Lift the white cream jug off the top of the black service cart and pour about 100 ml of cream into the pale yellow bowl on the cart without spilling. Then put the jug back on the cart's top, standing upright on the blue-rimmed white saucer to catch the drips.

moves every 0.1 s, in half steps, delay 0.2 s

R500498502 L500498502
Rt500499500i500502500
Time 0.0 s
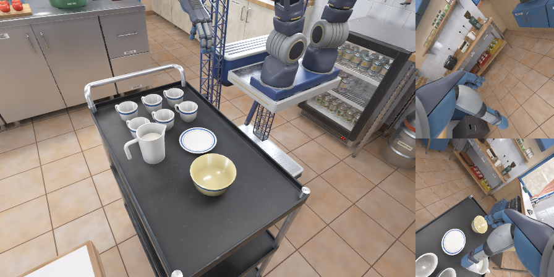C543 R496569423500600500555500416080t513490603i518589604m503590605r489590602e553503468 L663558404500600500445500584081t513510603i518411604m503411605r489410602e636499507

Rt500493497i500508496m500505498r500502499
Rt500486492i500511493m500512493r500508496
Rt499483489i500517489m500516490r500512493
Rt500485488i500514489m500515488r500518488
Ri500511491m500510492r500513490
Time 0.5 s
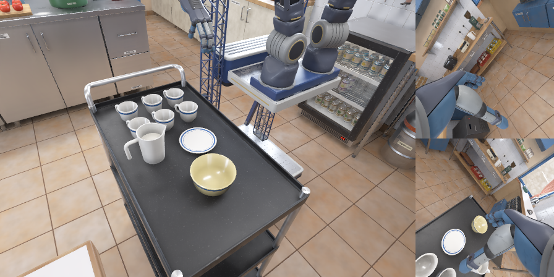C543 R496569423500600500555500416080t512477597i518599599m503600599r489597599e553503468 L663558404500600500445500584081t513510603i518411604m503411605r489410602e636499507

Rm500506495r500508493
Rr500503496
Ri500499501m500499501r500499500
R490508499499508494500t500504504i500495504m500495504r500495504
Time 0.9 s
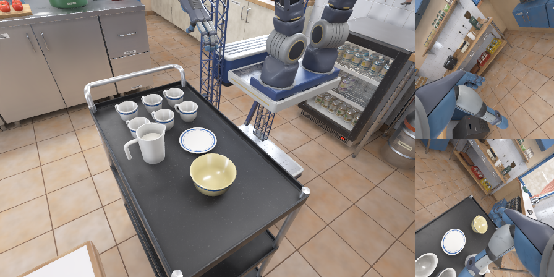C543 R496569423500600500555500416080t513469589i518610590m503610591r489610588e553503468 L663558404500600500445500584081t513510603i518411604m503411605r489410602e636499507

R479518493496520485500i500495504r500496504
R469526488495528479500i500495504m500495504r500496504
R465530487495530477500t500503502i500496503m500496503r500496503
R463532487493530477500t500502502
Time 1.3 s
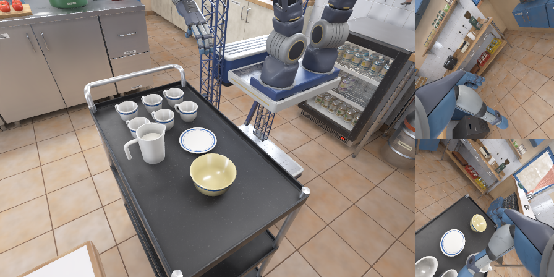C543 R492572421509600497544494410080t513472593i518605594m503605595r489606592e548505466 L663558404500600500445500584081t513510603i518411604m503411605r489410602e636499507

R464532485493530477500t500501501i500499500m501500500
R464532485495532477500t500505503i500495503m500497501
R465532487495532477500t500501501i500499501m500499501
R465532487493532477500t500505502i500498501m500498501
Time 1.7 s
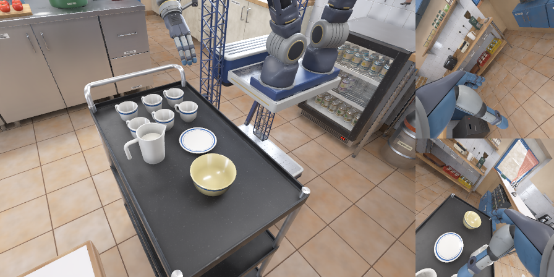C543 R485579417525596490521484403080t513475595i518601596m504603597r489603594e538509463 L663558404500600500445500584081t513510603i518411604m503411605r489410602e636499507

R465532487493530477500t500514506i500493503m500495502
R467532487495530479500t500500499i500501499m500501500
R469534488495532479500t500496498
R469534488493532477500i500505498m500503499
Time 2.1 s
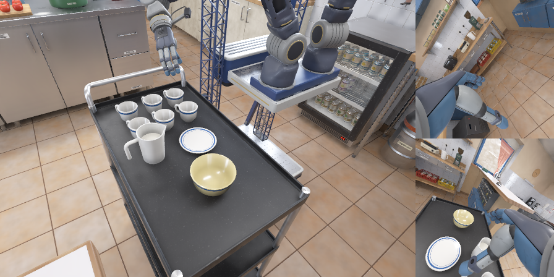C543 R478586414537590479495479402080t513484599i518597599m503599599r489603594e530514461 L663558404500600500445500584081t513510603i518411604m503411605r489410602e636499507

R467532487493530477500
R468532485493530477500
R468532485495532477500
R468534485495532477500
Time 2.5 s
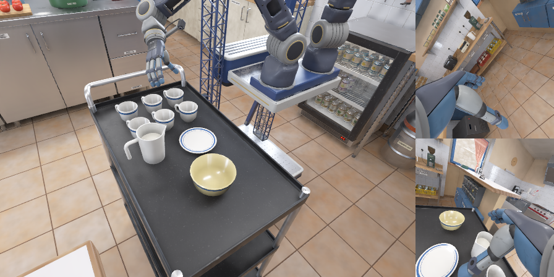C543 R472593410546582465469478408080t513477596i518602597m503602598r489603594e523519460 L663558404500600500445500584081t513510603i518411604m503411605r489410602e636499507

R468534485493530477500
R468534485493530477500
R465532487495532477500
R467532487495532477500
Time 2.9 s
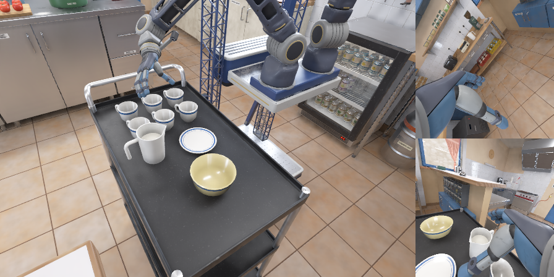C543 R465600406550571451445482418080t513477596i518602597m503602598r489603594e517525458 L663558404500600500445500584081t513510603i518411604m503411605r489410602e636499507

R468534485495532479500
R470534484495532479500
R470534486493530477500
R469530488493528479500
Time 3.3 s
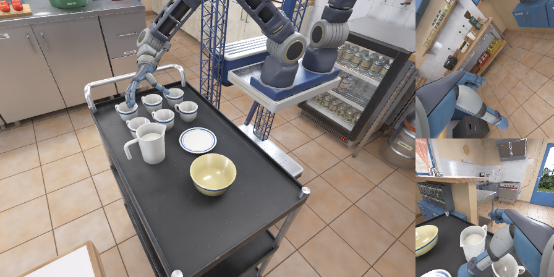C543 R457608402548561437425490435080t513477596i518602597m503602598r489603594e513530457 L663558404500600500445500584081t513510603i518411604m503411605r489410602e636499507

R471528488495526481500
R481520489498520486500
hold
hold
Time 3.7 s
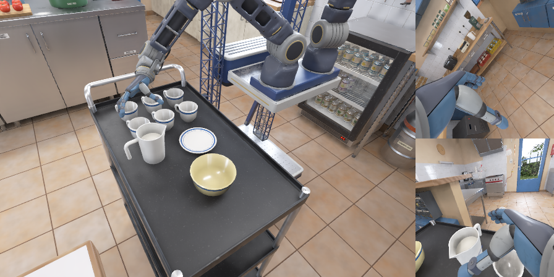C543 R452614398543552426414500450080t513477596i518602597m503602598r489603594e510535455 L663558404500600500445500584081t513510603i518411604m503411605r489410602e636499507

hold
R500498502
hold
R499496504
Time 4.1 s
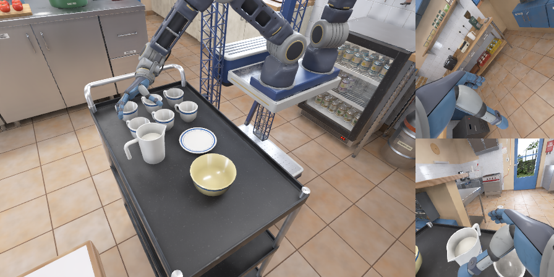C543 R451614398543552426413500450080t513477596i518602597m503602598r489603594e510534455 L663558404500600500445500584081t513510603i518411604m503411605r489410602e636499507

hold
hold
R500500500
R503516494500498500500
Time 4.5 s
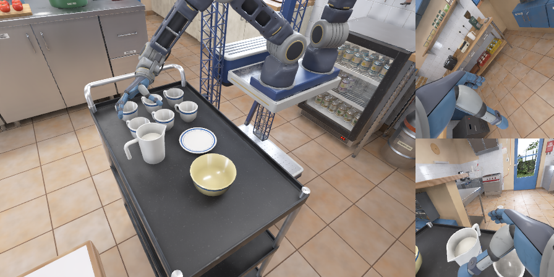C543 R451613399543552426413500450080t513477596i518602597m503602598r489603594e510534455 L663558404500600500445500584081t513510603i518411604m503411605r489410602e636499507

R506534489500496500500
R509550481498494500500
R512556473498492500500
R517552468500494500500
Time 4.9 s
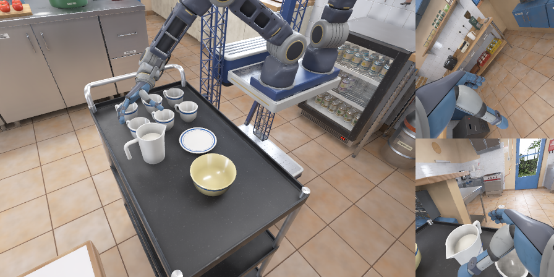C543 R453620396545552427415500448080t513477596i518602597m503602598r489603594e507539453 L663558404500600500445500584081t513510603i518411604m503411605r489410602e636499507

R521542467
R522532469
R522526475
R517518478
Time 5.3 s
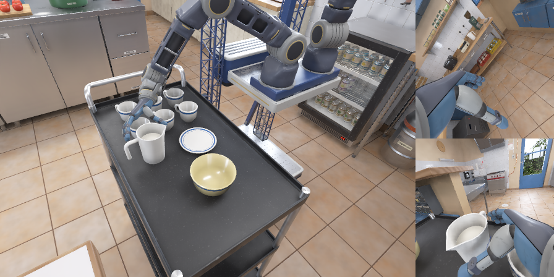C543 R457630389547552428416500446080t513477596i518602597m503602598r489603594e505545449 L663558404500600500445500584081t513510603i518411604m503411605r489410602e636499507

R513512482
R507506491
hold
hold
